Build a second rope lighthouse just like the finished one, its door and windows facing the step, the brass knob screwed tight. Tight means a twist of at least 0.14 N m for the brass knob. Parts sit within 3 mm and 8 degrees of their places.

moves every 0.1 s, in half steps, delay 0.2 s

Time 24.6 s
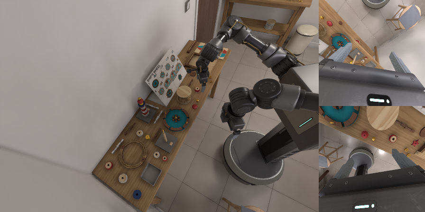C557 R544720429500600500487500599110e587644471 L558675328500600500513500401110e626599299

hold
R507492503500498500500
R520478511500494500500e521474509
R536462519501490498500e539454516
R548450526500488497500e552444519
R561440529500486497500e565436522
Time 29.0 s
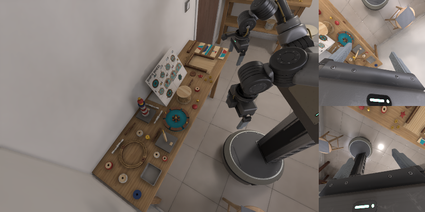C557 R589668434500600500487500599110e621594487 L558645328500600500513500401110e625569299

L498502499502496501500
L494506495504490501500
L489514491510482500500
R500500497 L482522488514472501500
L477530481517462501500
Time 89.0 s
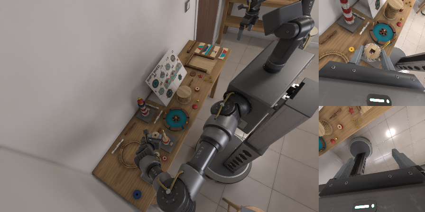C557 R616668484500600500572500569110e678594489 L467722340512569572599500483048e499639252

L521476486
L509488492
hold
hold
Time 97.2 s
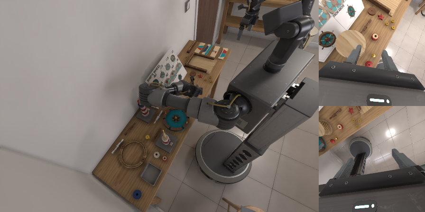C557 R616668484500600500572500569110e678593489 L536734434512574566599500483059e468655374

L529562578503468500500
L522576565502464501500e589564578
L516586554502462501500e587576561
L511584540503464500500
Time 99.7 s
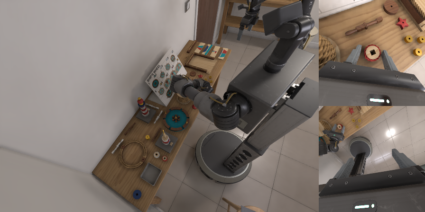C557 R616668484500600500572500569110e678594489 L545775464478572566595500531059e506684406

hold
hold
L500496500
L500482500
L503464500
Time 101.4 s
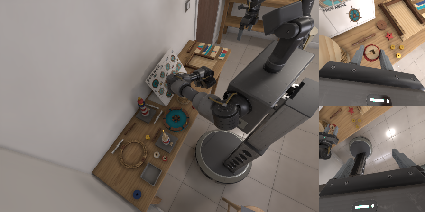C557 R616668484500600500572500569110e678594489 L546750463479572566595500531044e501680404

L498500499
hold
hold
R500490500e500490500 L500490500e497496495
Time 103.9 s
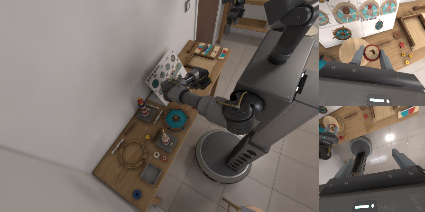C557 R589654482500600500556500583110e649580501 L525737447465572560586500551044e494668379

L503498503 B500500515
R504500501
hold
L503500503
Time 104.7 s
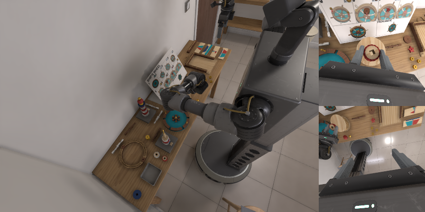C557 R578654479500600500547500588110e635580504 L517737438459572556581500559044e493668368

L475484467500506500500
L459476449500510500500
L448472437500514500500
L438468427501518498500
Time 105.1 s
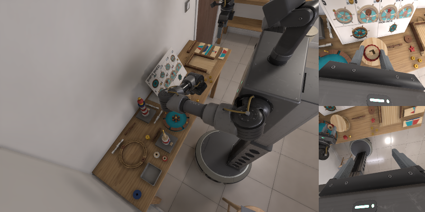C557 R578654480500600500547500588110e635580504 L515735435460572557582500558044e490666364

L436462420501518498500
L437460415501518498500
L439462414500518500500
L438464411500516500500
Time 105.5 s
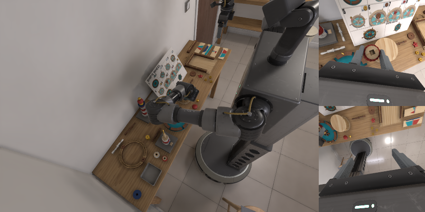C557 R578654479500600500547500588110e635580504 L503729421466572561587500548044e476657341

L441466411500516500500e492470342
L445466409501514498500e506468347
L448466409501514498500e519470353
L449468404500512500500e530470359
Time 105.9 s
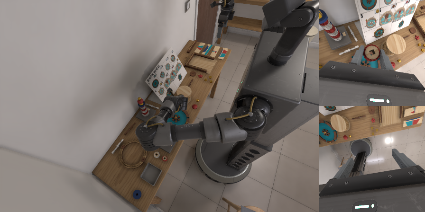C557 R578654479500600500547500588110e635580504 L491721402473572564593500538044e471651308

L450470403500510500500e539470367
L458476399500508500500e548476374
L465478394e557478376
L474484389e566480384
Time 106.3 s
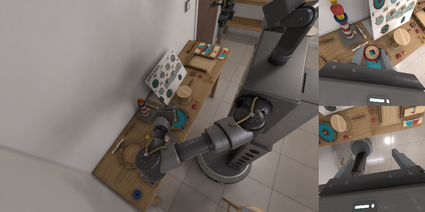C557 R578654479500600500547500588110e635580504 L480715383479572566595500530044e477644278

L484486386500496500500
L498494388500492500500
L513502395500488500500
L525508412498484499500
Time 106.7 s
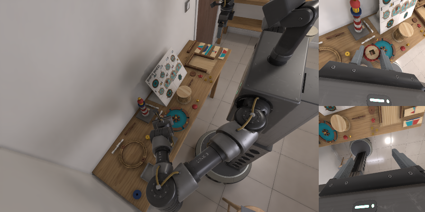C557 R578654479500600500547500588110e635580504 L475711363480572567596500528044e491640254

L530512429498482499500
L526512449500486500500
L519508467500490500500
L510504482
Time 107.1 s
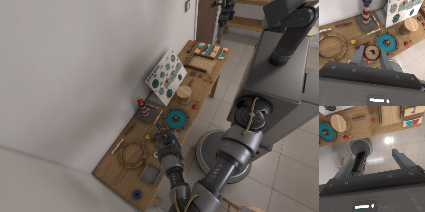C557 R578654479500600500547500588110e635580504 L479712341473572564592500539044e507640238

L502502494
hold
hold
hold
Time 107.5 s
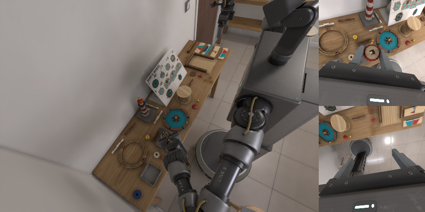C557 R578654479500600500547500588110e635580504 L482713336470572563590500543044e512640234

L493498518
L487498536
L479500548500498500500
L477504548
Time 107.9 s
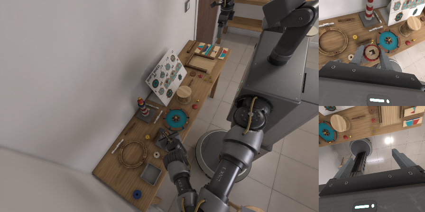C557 R578654479500600500547500588110e635580504 L482713338470572563590500543044e511640235

L481508539
L487510526
L494512513
L499516504
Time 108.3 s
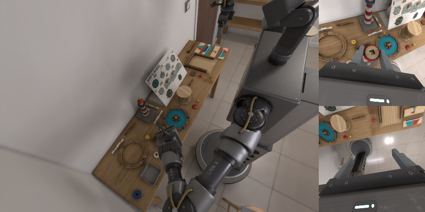C557 R577654479500600500547500588110e635580504 L477714347470572562590500543044e501642243

L500520500
L500524500
L500534500
L500542500
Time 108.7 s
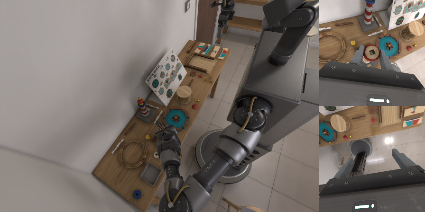C557 R578654479500600500547500588110e635580504 L476717348470572563590500544044e499643246

L501546498e491518514
L503544500e490516512
L501536498e492512509
L501528498
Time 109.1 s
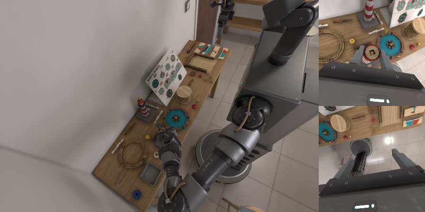C557 R578654479500600500547500588110e635580504 L476725349470572562590500543044e497647248

L501526498
L502528501
L502540501
L502554501
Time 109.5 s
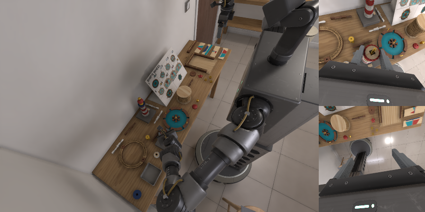C557 R578654479500600500547500588110e635580504 L476732348470572562590500543044e496649249

L500562503
L500560503
L500544503
L500530503
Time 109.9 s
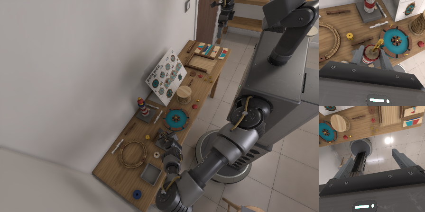C557 R578654479500600500547500588110e635580504 L476741348470572563590500543044e494655253

L500520503
L499514502
L499508502
hold
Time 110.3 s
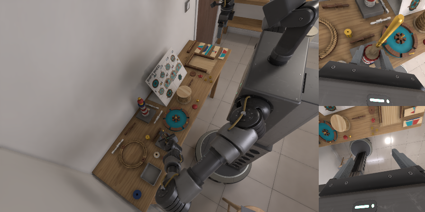C557 R578654479500600500547500588110e635580504 L476750348470572562590500543044e493659255

hold
hold
L499500502
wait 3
L500500500
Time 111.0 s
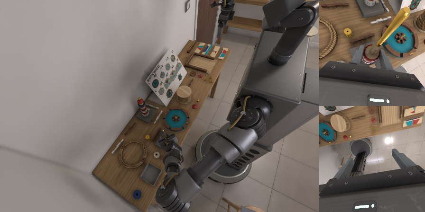C557 R578654479500600500547500588110e635580504 L476750348470572563590500543044e494660255

hold
hold
hold
L500500500500500500515
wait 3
L501498498
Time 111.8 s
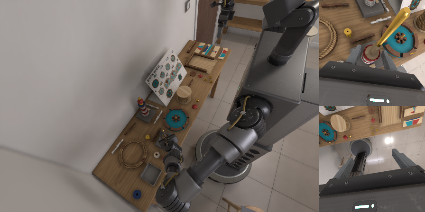C557 R578654479500600500547500588110e635580504 L476750348470572563590500543059e494660255

L504486488
L510474475
L517460460
L519456448497502500500
L513464446496504499500
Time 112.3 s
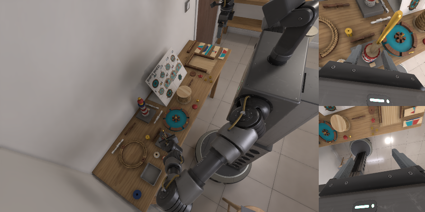C557 R578654479500600500547500588110e635580504 L477748346470572562590500544059e495658252

L506482451497504497503
L496504458495504496500
L486522463493506497500
L474542466488508496494
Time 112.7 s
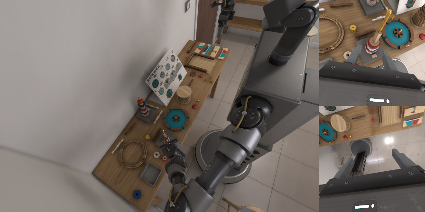C557 R578654479500600500547500588110e635580504 L480741336471573562591500542059e503650243

L462558467487506494500
L449568471485500493500
L438572475482496493500
L437564482484492495500e458520548
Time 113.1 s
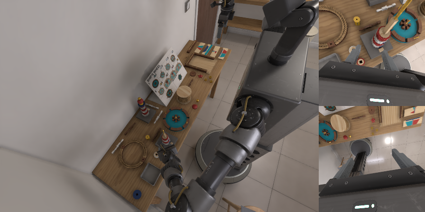C557 R578654479500600500547500588110e635580504 L477747329476578558592500538062e502650243

L445550491487488494500e463516545
L457534499490490497500
L472522500494492498500
L487510500
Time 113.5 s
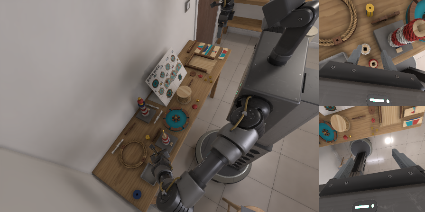C557 R578654479500600500547500588110e635580504 L463761324478585548591500542056e495655252

hold
L500500500499500502500
hold
hold
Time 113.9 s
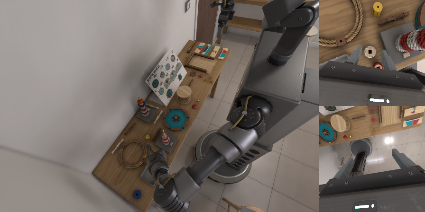C557 R578654479500600500547500588110e635580504 L459764324477586545589500545056e492657255

L500510500
L498526499
L498538499498500499500
L497542500
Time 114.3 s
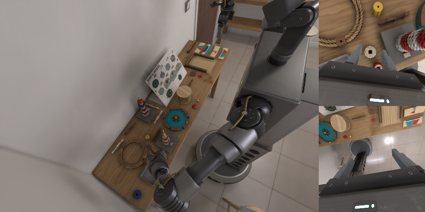C557 R578654479500600500547500588110e635580504 L459765324477586545589500545056e492657256

L499538502
L498530499
L501518498
L501506498
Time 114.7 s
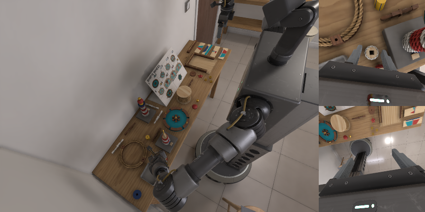C557 R578654479500600500547500588110e635580504 L459773324478587544589500545056e491662260

hold
L500500500500500500474
hold
hold
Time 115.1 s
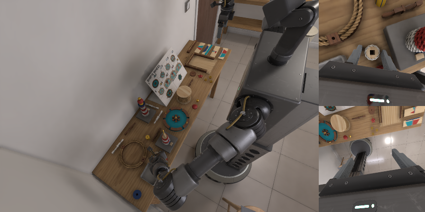C557 R578654479500600500547500588110e635580504 L459775324477587544589500545056e491664261

hold
hold
L500486500500502500500
L500466500500504500500
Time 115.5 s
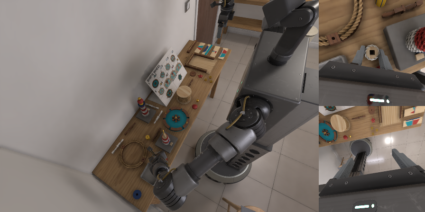C557 R578654479500600500547500588110e635580504 L459776324477587544589500545039e491664261

L497448503500510500500
L493440505500520500500
L491434505500530500500
L488432506500534500500
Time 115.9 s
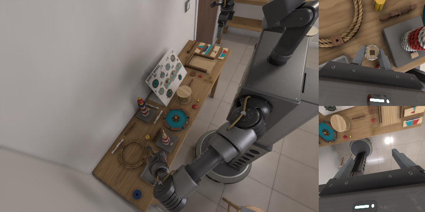C557 R578654479500600500547500588110e635580504 L459770324479587545591500542039e491660258

L485434506501538498500
L484436507501540498500
L485438509500540500500
L485440509500540500500e480466518
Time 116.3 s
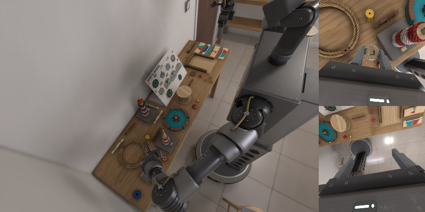C557 R578654479500600500547500588110e635580504 L456756325489587549598500520039e491652256

L490442510498540499500e480464522
L494442513498538499500e481466523
L502442517500538500500e482468522
L509442515500540500500
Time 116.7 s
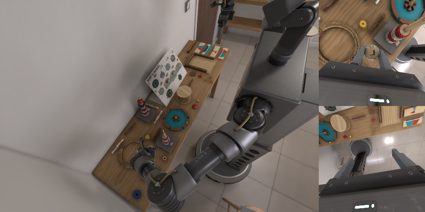C557 R578654479500600500547500588110e635580504 L454744327504587550600500492039e488645258

L519442518500540500500
L528438523498540499500
L537440527498538499500
L547442531500540500500
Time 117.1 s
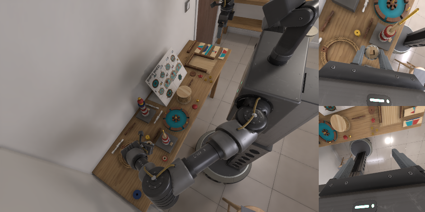C557 R578654479500600500547500588110e635580504 L455733330515587547595501468039e485638262

L554448531500536500500
L557452531500530497500
L548462526500524497500
L535472521500518500500
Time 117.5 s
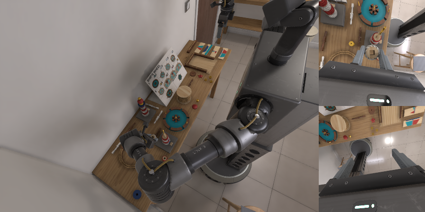C557 R578654479500600500547500588110e635580504 L464720336528587540581501441039e483631266

L521484512500510500500
hold
hold
L502500501
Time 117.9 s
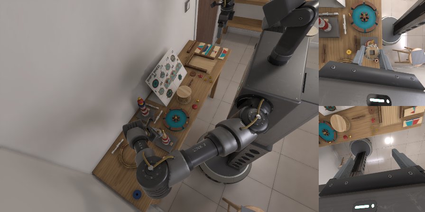C557 R578654479500600500547500588110e635580504 L472713341534587536572500431039e482628268

L513502516
L527502530
L530504532
L525506526500498500500
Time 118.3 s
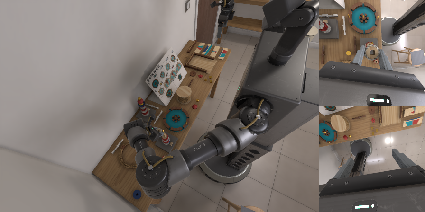C557 R578654479500600500547500588110e635580504 L474714343534587536572500431039e482628268

L517512517
L511518506e496502505
L502522501
L498522499
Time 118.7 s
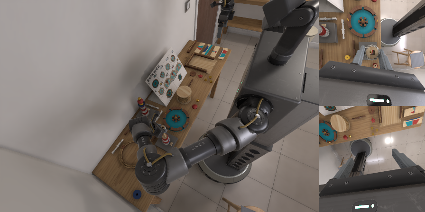C557 R578654479500600500547500588110e635580504 L479716347534587536573500431039e480630270

L498532499
L498542499
L498550499
L500550497
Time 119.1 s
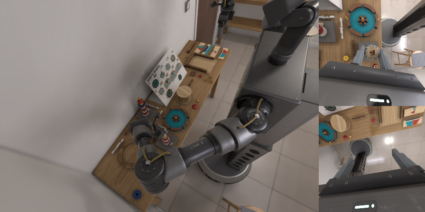C557 R578654479500600500547500588110e635580504 L478721347534587536572500431039e480631272

L501540498
L500530500
L500526500
L502528501
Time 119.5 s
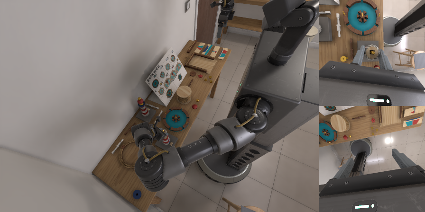C557 R578654479500600500547500588110e635580504 L478731347534587536573500431039e478636274

L500540500
L500548500
L500546500
L501534498
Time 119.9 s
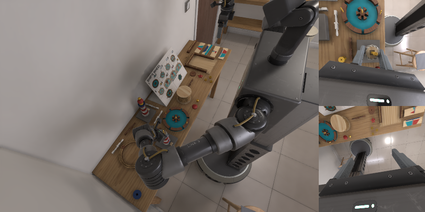C557 R578654479500600500547500588110e635580504 L478738347534587536573500431039e478640276

L500522500
L500516500
hold
hold
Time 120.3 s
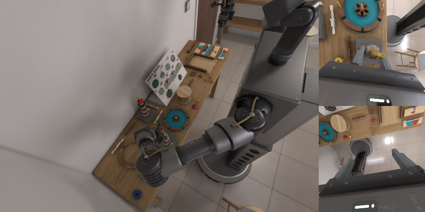C557 R578654479500600500547500588110e635580504 L478744347534587536573500431039e477644278

hold
hold
L500502500500500500516
hold
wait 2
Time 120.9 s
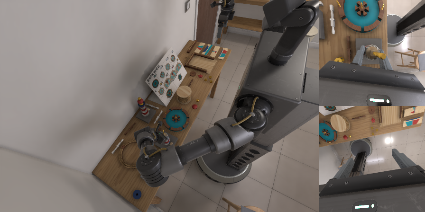C557 R578654479500600500547500588110e635580504 L478745347534587536573500431039e477645278

hold
hold
L500496500
L495482493
L489466488
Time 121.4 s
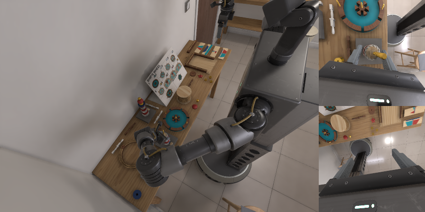C557 R578654479500600500547500588110e635580504 L478745347534587536573500431055e477645278

L481456479
L479454472500498500500
L482466465500496500500e510470472
L486484460499494502503e511480470
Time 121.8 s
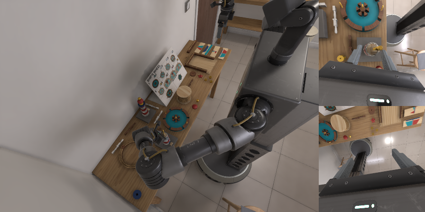C557 R578654479500600500547500588110e635580504 L476739345534587536573500431055e478642275

L488508457496490502500
L492528452496488502500
L497552446496486502500
L501570442497484503497
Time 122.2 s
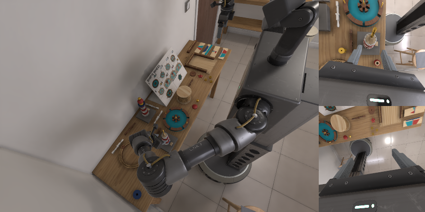C557 R578654479500600500547500588110e635580504 L473736337531588537576500435055e481638269

L505582443496482505500
L509582448495482503493
L510576456495484503500
L505562465497488503500
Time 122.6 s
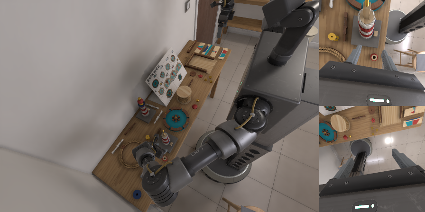C557 R578654479500600500547500588110e635580504 L473749326526589538582500443053e485644263

L505548475497490503500
L504532483
L503516493
hold
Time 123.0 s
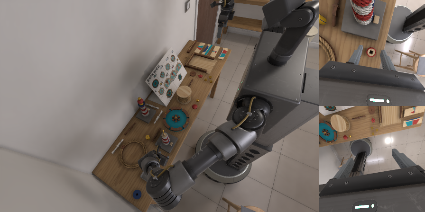C557 R578654479500600500547500588110e635580504 L474762318521590537587500451051e487651261

L500500500500498500500
L500500500
hold
L500508500
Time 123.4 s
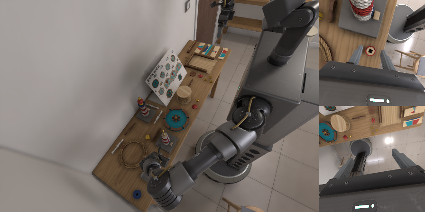C557 R578654479500600500547500588110e635580504 L475764317520591537588500453051e487652261

L500524500
L500538500
L503542500
L502538501
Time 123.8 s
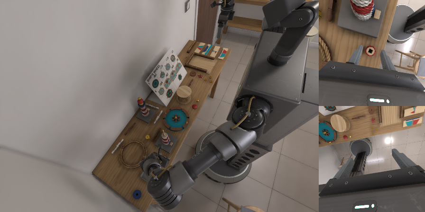C557 R578654479500600500547500588110e635580504 L475767317520591537588500453051e487653262

L500530500
L500520500
hold
hold
